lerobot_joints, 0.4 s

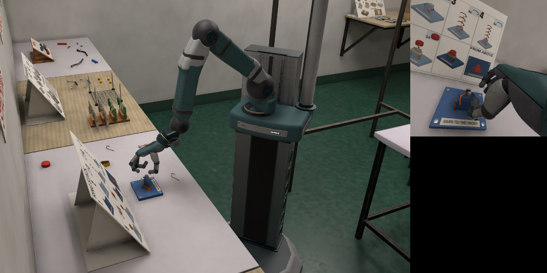R joints 40 40 128 -38 28, 476 -308 61, 38 5 -92, 47 -87 15, 19, tips 17 23 106, 17 70 107, 6 44 74. Torso joints 705. Base. Camera 1541 435 916, -80 -37 -47, -42 91 2
{"j1.pos": 39.8, "j2.pos": 40.5, "j3.pos": 128.4, "j4.pos": -38.5, "j5.pos": 27.6, "grip.pos": 19, "thumb_x.pos": 16.7, "thumb_y.pos": 23.2, "thumb_z.pos": 106.2, "index_x.pos": 17.0, "index_y.pos": 70.0, "index_z.pos": 107.4, "middle_x.pos": 6.2, "middle_y.pos": 43.7, "middle_z.pos": 74.0, "t1.pos": 704.9, "forward.pos": 0.0, "left.pos": 0.0, "turn_left.pos": 0.0}

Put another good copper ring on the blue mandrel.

{"j1.pos": 39.2, "j2.pos": 37.2, "j3.pos": 128.8, "j4.pos": -34.4, "j5.pos": 24.6, "grip.pos": 9, "thumb_x.pos": 17.4, "thumb_y.pos": 28.7, "thumb_z.pos": 106.3, "index_x.pos": 18.7, "index_y.pos": 58.3, "index_z.pos": 107.6, "middle_x.pos": 5.9, "middle_y.pos": 43.5, "middle_z.pos": 73.3, "t1.pos": 704.9, "forward.pos": 0.0, "left.pos": 0.0, "turn_left.pos": 0.0}
